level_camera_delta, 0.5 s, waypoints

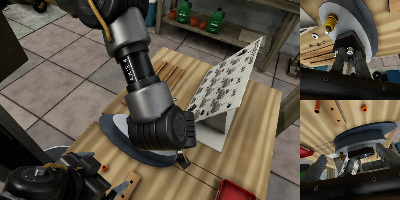R -85 476 157, 35 81 47, -80 0 60, 110. L 43 522 290, -16 88 44, -94 0 -33, 22. Base. Camera 1468, 4 77 63, 100 -5 0

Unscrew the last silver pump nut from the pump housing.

L500499500500564499500 B500500500
